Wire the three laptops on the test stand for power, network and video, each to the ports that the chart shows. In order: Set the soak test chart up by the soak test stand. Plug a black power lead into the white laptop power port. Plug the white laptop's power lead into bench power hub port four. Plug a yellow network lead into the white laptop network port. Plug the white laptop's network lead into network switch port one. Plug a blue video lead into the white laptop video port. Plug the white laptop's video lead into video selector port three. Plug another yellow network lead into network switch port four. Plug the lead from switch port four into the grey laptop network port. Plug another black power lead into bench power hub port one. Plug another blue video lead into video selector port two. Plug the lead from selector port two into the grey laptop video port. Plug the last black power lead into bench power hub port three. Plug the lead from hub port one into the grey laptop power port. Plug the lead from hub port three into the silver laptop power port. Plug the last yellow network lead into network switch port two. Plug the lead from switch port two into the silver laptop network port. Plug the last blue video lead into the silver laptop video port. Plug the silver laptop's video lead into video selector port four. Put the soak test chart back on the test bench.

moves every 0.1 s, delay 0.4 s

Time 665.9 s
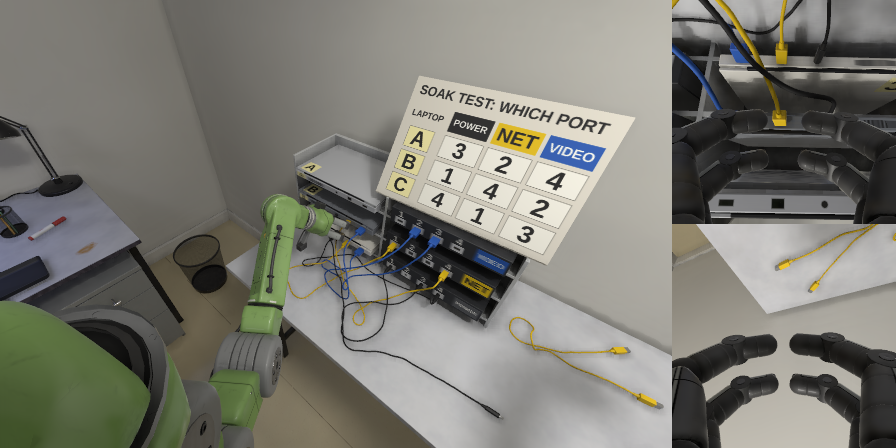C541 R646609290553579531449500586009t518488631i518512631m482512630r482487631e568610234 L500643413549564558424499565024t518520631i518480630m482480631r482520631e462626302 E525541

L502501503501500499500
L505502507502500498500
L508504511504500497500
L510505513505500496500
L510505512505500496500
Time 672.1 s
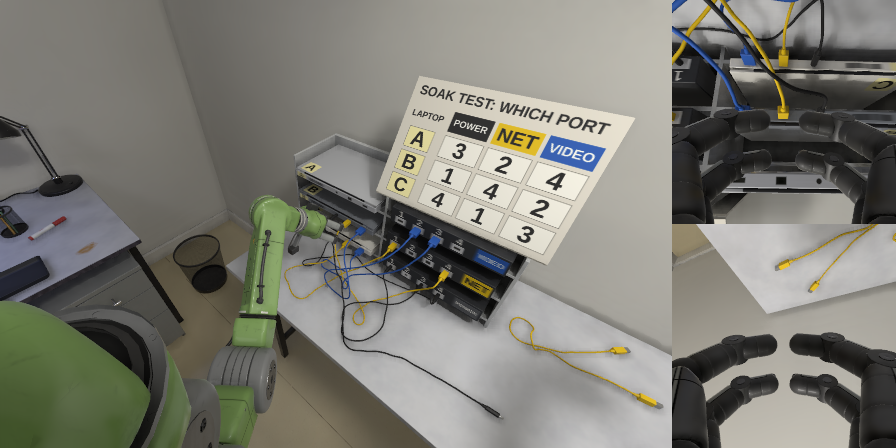C541 R646609290553579532449500586009t518488631i518512631m482512630r482487631e569610234 L495638406548565559423499564020t518518631i518482630m482483630r482518631e461627297 E525541

L498496493499501500500t500499500i500501500r500499500
L498492486499502500500
L504491474498507502500
L514493463497512503500
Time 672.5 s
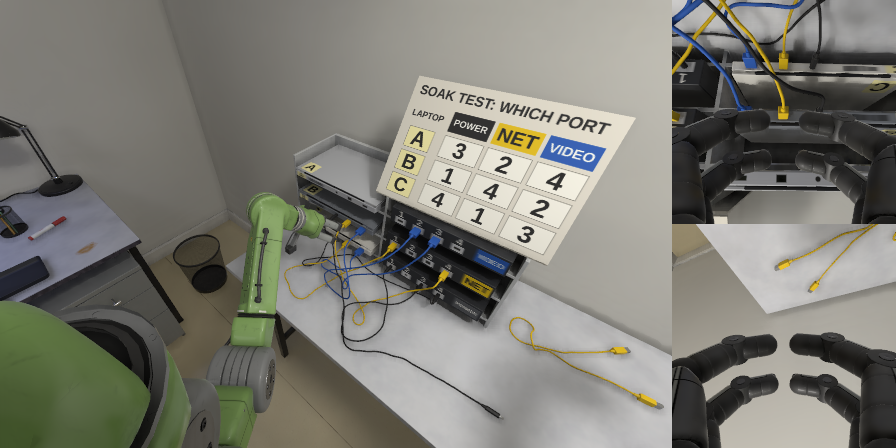C541 R646609290553579531449500586009t518488631i518512631m482512630r482487631e568610234 L494638405548566558424499565020t518518631i518482630m482483630r482518631e461627297 E525541

L527498456496517504500
L537504452495521505500
L542508450495524506500
L543509449495524507500
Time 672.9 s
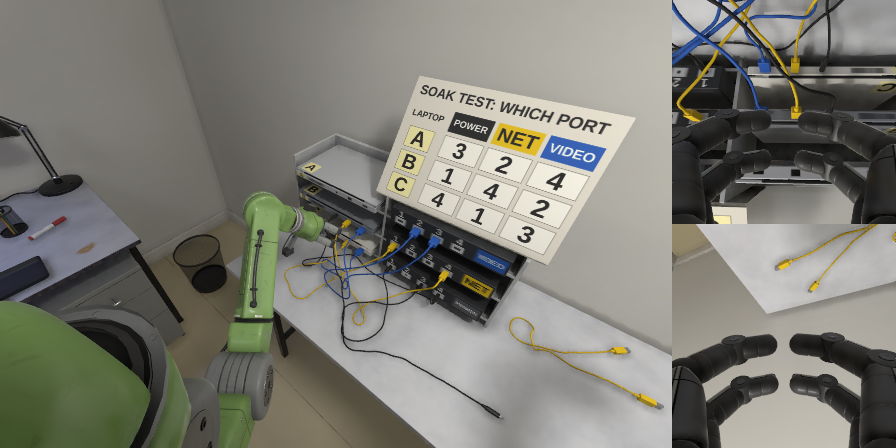C541 R646609290553579531449500586009t518488631i518512631m482512630r482487631e569610233 L495635397550568553428499570019t518517631i518483630m482483630r482517631e460627294 E525541

L543508449496524507500
L542508448496524507500
L542508447497524508500
L542507447498524508500
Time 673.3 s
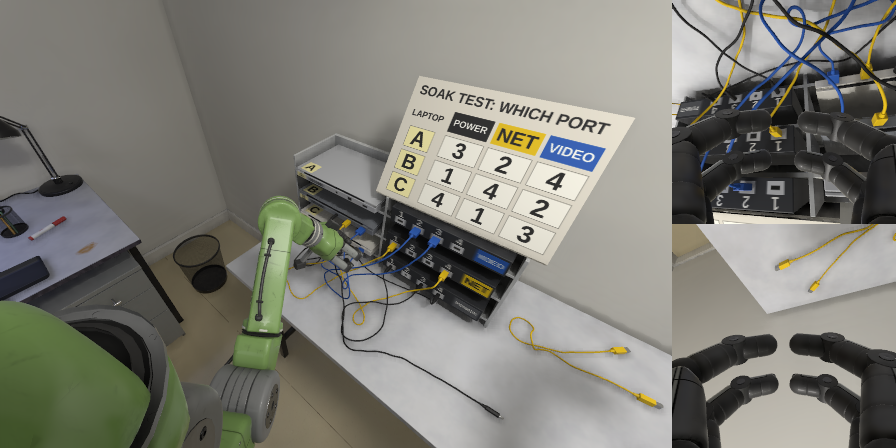C541 R646609290553579531449500586009t518488631i518512631m482512630r482487631e568610234 L511638376557575533452499588018t518517631i518483630m482482630r482517631e463627288 E525541

L542508448498524508500
L543508449499524507500
L543510450500524506500
L542513452500522505500
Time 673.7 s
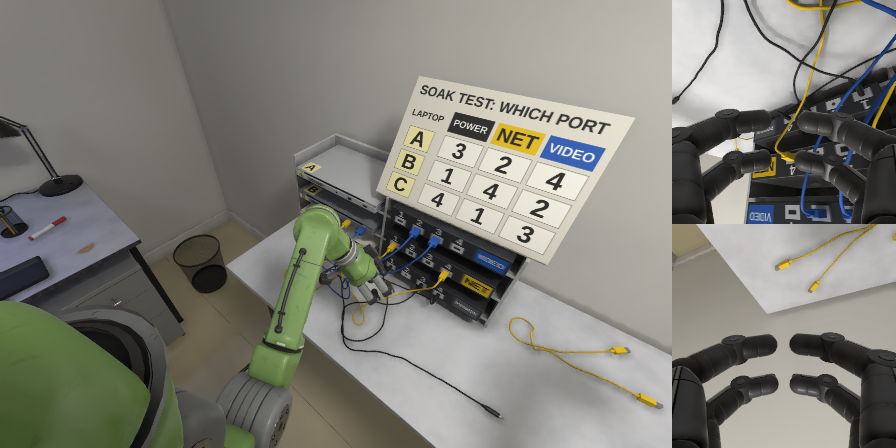C541 R646609290553579531449500586009t518488631i518512631m482512630r482487631e568610234 L529641353555583510484498599018t518517631i518483630m482482630r482517631e468625283 E525541

L544518458499520502500
L545523463499518498500
L546527467498517496500
L545529469498516495500
